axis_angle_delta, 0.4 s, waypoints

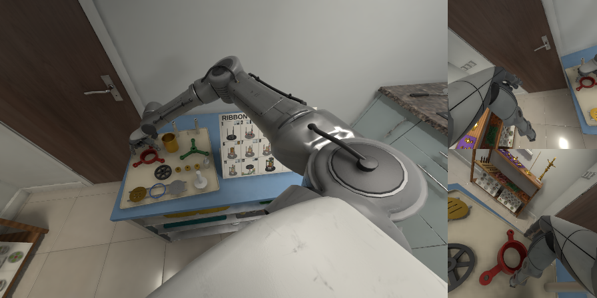R 718 8 58, 0 0 -100, 41 91 0, 68, tips 9 -6 134, 16 108 135, 7 47 80, -11 44 71. L 582 316 464, 0 0 -100, -100 0 0, 104, tips 9 10 133, 25 -112 135, 7 -113 135, -11 -113 131. Base. Head -35 50. Camera 119 -42 640, 52 -37 -77, -57 -82 0

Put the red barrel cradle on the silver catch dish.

right position: -0.1 0.0 -0.7; rotation: -0.08 0.25 0.96 0.5; gripper: 6.8; thumb: 0.0 0.0 0.0; middle: 0.0 0.0 0.0; ring: 0.0 0.0 0.0
left position: 0.0 0.0 0.0; rotation: 0.86 -0.50 -0.10 0.1
base: 0.0 0.0 0.0
head: 0.1 0.0
